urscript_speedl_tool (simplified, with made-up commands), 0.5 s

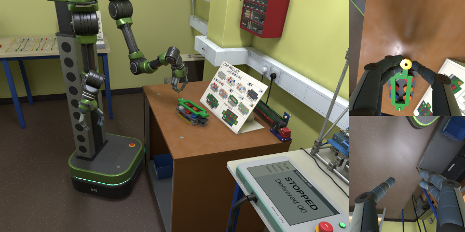R -377 751 1166, 15 99 -4, 74 -9 67, 50, tips 0 -34 146, 12 33 146, -12 33 146. L 58 708 1546, -3 100 -1, 82 3 56, 15, tips 0 17 144, 12 -16 146, -12 -15 146. Base. Camera 826, 2 50 86, 100 -4 0

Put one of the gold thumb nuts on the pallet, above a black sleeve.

right: speedl(in_tool([-0.001, -0.001, 0.001, 0.00, 0.00, 0.00]), a=5)
right: rq_move(154)
right: set_thumb([0.000, 0.000, 0.000])
right: set_index([0.000, 0.000, 0.000])
right: set_middle([0.000, 0.000, 0.000])
left: speedl(in_tool([-0.055, -0.011, 0.041, 0.01, -0.01, 0.06]), a=5)
left: rq_move(254)
left: set_thumb([0.000, 0.000, 0.000])
left: set_index([0.000, 0.000, 0.000])
left: set_middle([0.000, 0.000, 0.000])
set_base([0.000, 0.000, 0.000])
